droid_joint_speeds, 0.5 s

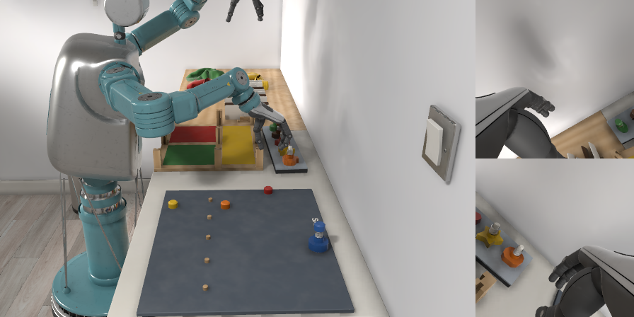R joints 113 83 -94 122 62 -70 56, 517 -388 118, 3 -1 -100, 98 -20 3, 41, tips 15 19 124, 21 75 125, 4 75 125. L joints 127 12 -55 73 65 -115 51, 562 81 413, 0 0 -100, -100 0 0, 96, tips 15 12 123, 21 -106 124, 4 -106 125. Torso joints 185. Base. Camera 103 -1614 652, 23 88 -41, 97 -25 0

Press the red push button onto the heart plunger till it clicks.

[-0.12, 0.35, -0.02, -0.06, 0.04, 0.27, -0.31, 0.57, 0.000, 0.000, 0.000, 0.000, 0.000, 0.000, 0.000, 0.000, 0.000, 0.00, 0.00, 0.00, 0.00, 0.00, 0.00, 0.00, 0.00, 0.000, 0.000, 0.000, 0.000, 0.000, 0.000, 0.000, 0.000, 0.000, 0.000, 0.000, 0.000, 0.000]
